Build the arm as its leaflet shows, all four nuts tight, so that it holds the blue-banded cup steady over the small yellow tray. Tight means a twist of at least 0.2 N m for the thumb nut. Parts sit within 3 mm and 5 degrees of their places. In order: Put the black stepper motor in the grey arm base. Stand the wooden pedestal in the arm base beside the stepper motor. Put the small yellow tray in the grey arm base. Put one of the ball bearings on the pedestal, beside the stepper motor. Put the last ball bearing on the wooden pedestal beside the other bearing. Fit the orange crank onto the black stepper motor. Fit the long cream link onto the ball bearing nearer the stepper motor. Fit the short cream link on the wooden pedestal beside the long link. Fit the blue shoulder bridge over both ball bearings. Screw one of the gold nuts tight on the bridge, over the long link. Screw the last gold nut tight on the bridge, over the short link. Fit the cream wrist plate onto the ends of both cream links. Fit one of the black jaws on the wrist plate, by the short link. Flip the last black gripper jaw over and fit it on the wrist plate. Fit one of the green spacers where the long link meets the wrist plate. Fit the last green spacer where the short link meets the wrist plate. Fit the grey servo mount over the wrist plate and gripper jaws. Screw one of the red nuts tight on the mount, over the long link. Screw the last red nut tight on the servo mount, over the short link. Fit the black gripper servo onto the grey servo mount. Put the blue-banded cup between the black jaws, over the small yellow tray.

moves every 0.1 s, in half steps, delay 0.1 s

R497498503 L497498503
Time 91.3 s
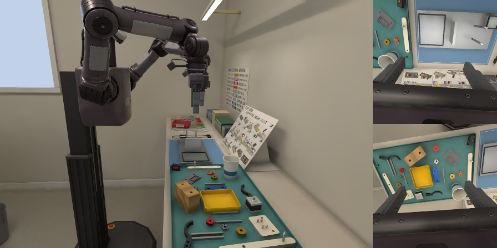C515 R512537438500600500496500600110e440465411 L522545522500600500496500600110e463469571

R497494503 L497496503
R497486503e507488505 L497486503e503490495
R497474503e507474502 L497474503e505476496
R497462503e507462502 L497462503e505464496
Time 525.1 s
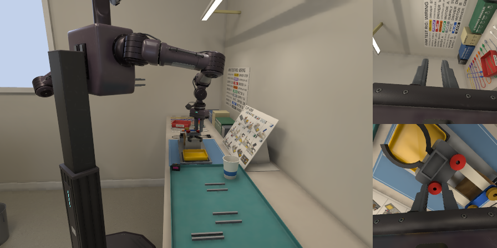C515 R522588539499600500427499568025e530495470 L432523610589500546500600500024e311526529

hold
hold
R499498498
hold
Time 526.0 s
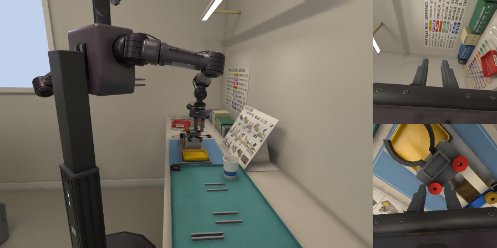C515 R522588539499600500418500557033e530495470 L432523610589500546500600500024e311526529

R499500498500436500493
R499498498502460499500
hold
hold
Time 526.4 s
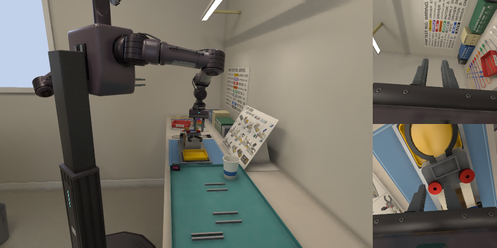C515 R522588539500600500403500523026e530493470 L432523610589500546500600500024e311526529

R500500497500500500493
hold
R500500497500502500493
hold
hold
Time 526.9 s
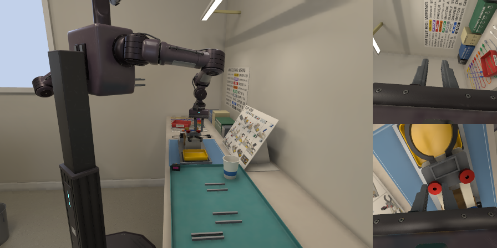C515 R522588539500600500403500523025e530493470 L431523610589500546500600500024e311526529

R500500497500546500500e500500503
R500500497500590500500
R500498497500606500500
R500498497500602500504
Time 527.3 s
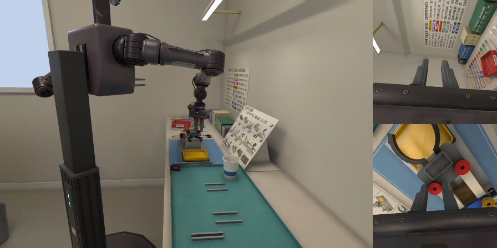C515 R522588539500600500421500561026e530494470 L431523610589500546500600500024e311527529

R500500497500564500500
R500500497500522500500
hold
R499500496500502500504
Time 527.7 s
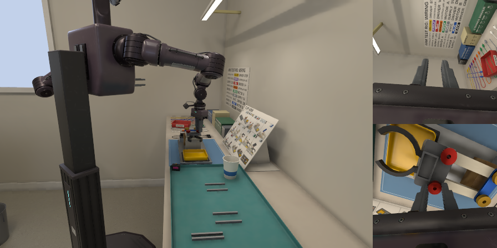C515 R522588539500600500449500586025e530497469 L431523610589500546500600500024e311527529

hold
hold
R500500497500502500490
R503500497500502500513
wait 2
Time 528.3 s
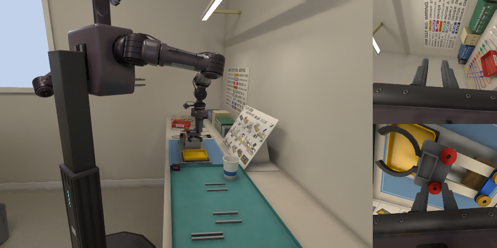C515 R522588539500600500450500586025e530497469 L431523610589500546500600500024e311527529

hold
R500498497500500500500
hold
hold
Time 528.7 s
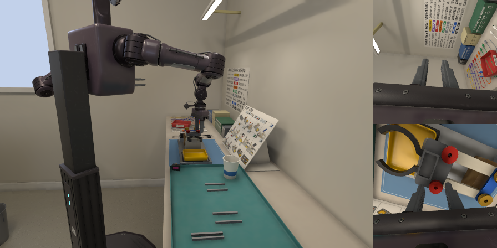C515 R523588539500600500450500587038e530497469 L432523610589500546500600500024e311527529

hold
R499484498
R497466497500498500515e503482500
R491454482500492500500e507460487
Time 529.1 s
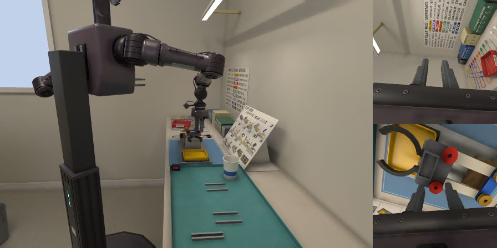C515 R523587539500600500450500586038e530496469 L432523610589500546500600500024e311527529

R481452464500486500500e509450472
R468472441500476500500e508460455
R458496423500466500500e504482445
R455510416500462500500e501498440
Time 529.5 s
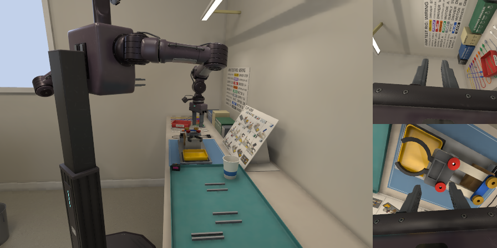C515 R517579529500600500438500578053e532487459 L431523610589500546500600500024e311526529

R456516417500462500500e498504440
R455520418500464500500e495504443
R455520418500464500500
R455522418500462500500
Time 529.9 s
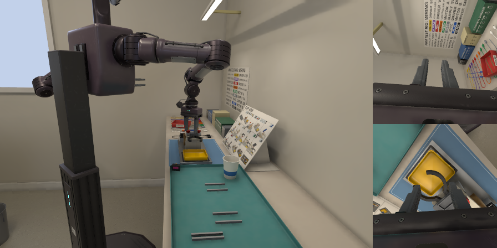C515 R508582512500600500418500557053e531488445 L432523610589500546500600500024e311526529

R455524418498462501500
R455526418500464500500
R455532418500464500500
R458546426500466500500
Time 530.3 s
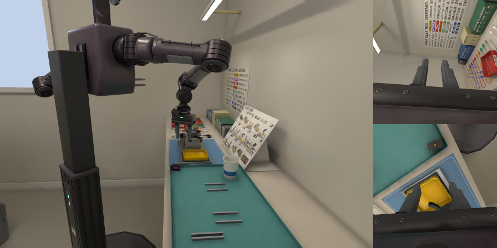C515 R499587496500600500406500535053e528489434 L432523610589500546500600500024e311526529

R464564436500472500500
R477580459500482500500
R492582483500492500500
R497562497
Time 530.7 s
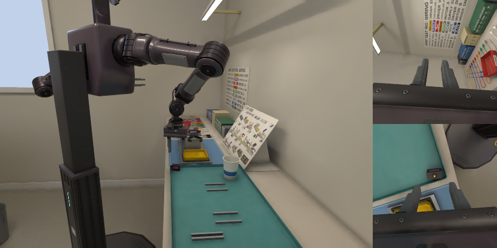C515 R492601483500600500401500515053e525493427 L432523610589500546500600500024e311527529

R499534498
R497512497
hold
hold
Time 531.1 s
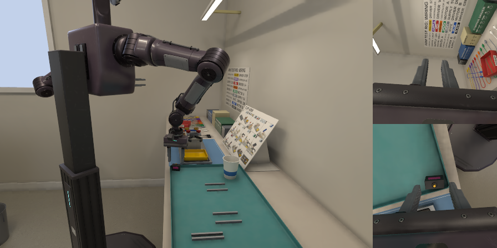C515 R492610482500600500401500514053e525497430 L432523610589500546500600500024e311527529

hold
hold
hold
R500500503
